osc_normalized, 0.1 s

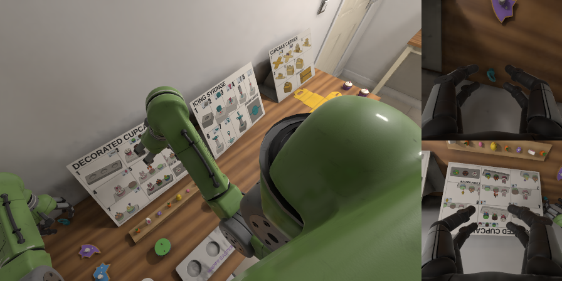R 473 -170 297, 42 6 -91, -13 99 0, 56, tips 18 -36 147, 18 36 147, -18 36 147, -18 -36 147. L 607 202 77, 0 0 -100, -27 96 0, 45, tips 19 31 147, 18 -31 147, -18 -31 147, -18 30 147. Base. Camera 90 -51 804, 46 -42 -79, -67 -74 0

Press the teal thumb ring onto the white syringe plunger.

[0.000, 0.000, 0.000, 0.000, 0.000, 0.000, 0.11, 0.000, 0.000, 0.000, 0.000, 0.000, 0.000, 0.000, 0.000, 0.000, 0.000, 0.000, 0.000, -0.001, 0.000, -0.021, 0.000, 0.000, 0.000, 0.31, 0.000, -0.012, 0.000, 0.000, 0.010, 0.000, 0.000, 0.009, -0.001, 0.000, -0.010, 0.000, 0.000, 0.000, 0.000]
